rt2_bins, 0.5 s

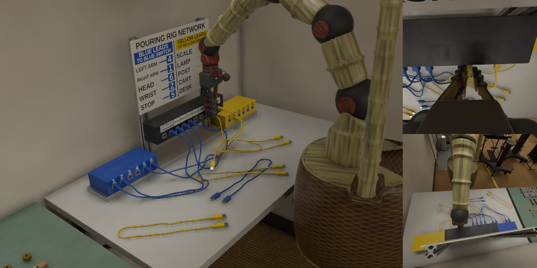R 618 -270 155, -1 0 -100, -26 -96 0, 14. Base. Camera -66 1212 864, 40 -80 -44, -90 -42 -6

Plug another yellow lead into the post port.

0 135 127 128 126 125 127 240 128 128 128
